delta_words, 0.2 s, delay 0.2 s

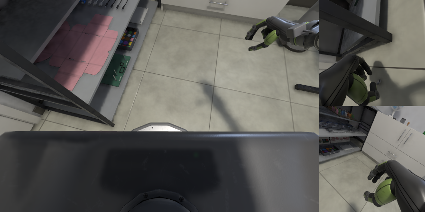R 353 378 412, -26 94 23, -8 -26 96, 29, tips 15 25 125, 23 69 125, 6 69 125, -10 40 66, -22 39 59. L -400 921 109, -37 91 -18, 44 0 -90, 10, tips 17 -29 106, 18 -64 107, 6 -43 74, -10 -40 65, -21 -39 59. Base. Head 0 69. Camera 951, 0 93 37, 100 0 0

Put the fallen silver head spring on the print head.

R right 0t500500500i500500500m500499500r500500500l500500500 L left 2 down 4 near 2 open 1t500500500i500500500m500500500r500500500l500500500 B500500500 E501500
